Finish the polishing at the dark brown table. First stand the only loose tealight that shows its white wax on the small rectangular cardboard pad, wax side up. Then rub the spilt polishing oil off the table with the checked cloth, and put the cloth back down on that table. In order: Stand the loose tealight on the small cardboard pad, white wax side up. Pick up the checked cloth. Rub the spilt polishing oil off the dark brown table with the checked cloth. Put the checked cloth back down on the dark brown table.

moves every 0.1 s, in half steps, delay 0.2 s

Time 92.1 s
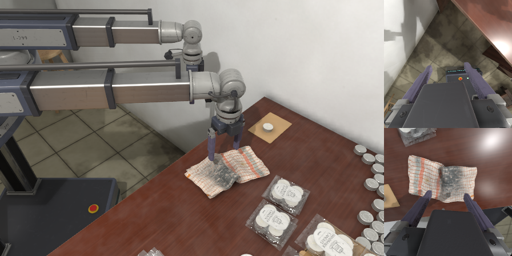C542 R524662402500600500413500450080e499600400 L500662475500600500500500400080e475600475

hold
hold
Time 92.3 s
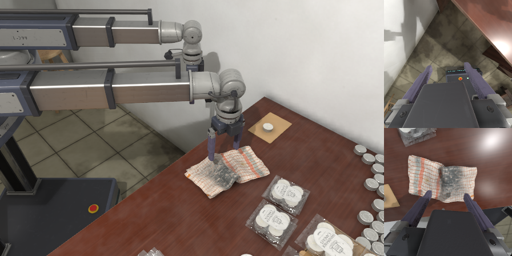C542 R524662402500600500413500450080e499600400 L500662475500600500500500400080e475600475

hold
hold
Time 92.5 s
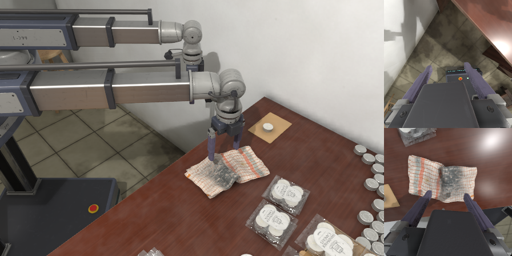C542 R524662402500600500413500450080e499600400 L500662475500600500500500400080e475600475

hold
hold
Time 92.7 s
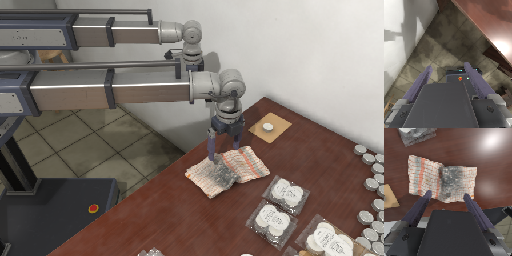C542 R524662402500600500413500450080e499600400 L500662475500600500500500400080e475600475

hold
hold
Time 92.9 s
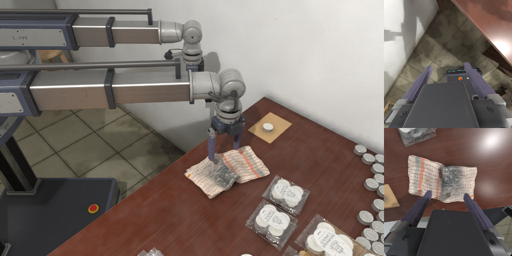C542 R524662402500600500413500450080e499600400 L500662475500600500500500400080e475600475

hold
hold
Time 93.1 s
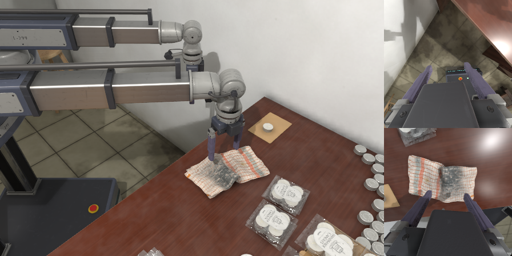C542 R524662402500600500413500450080e499600400 L500662475500600500500500400080e475600475

hold
hold
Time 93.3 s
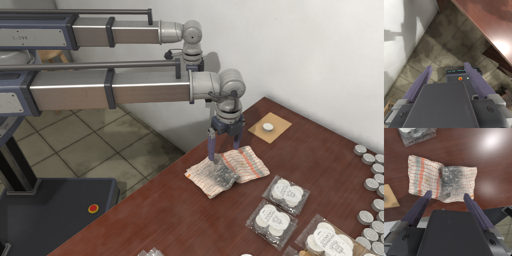C542 R524662402500600500413500450080e499600400 L500662475500600500500500400080e475600475

done
